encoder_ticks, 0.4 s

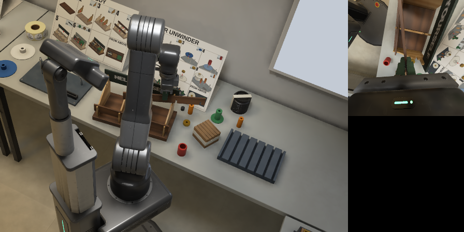R joints -45 25 106 0 49 83, 370 218 208, 0 0 -100, 61 79 0, 5. Torso joints 473. Base. Camera -449 -678 1507, 46 46 -76, 79 -60 11
1534,2328,3259,2042,2604,2997,5,473,0,0,2048

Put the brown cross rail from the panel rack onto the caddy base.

1389,2371,3194,2042,2629,3278,0,473,0,0,2048
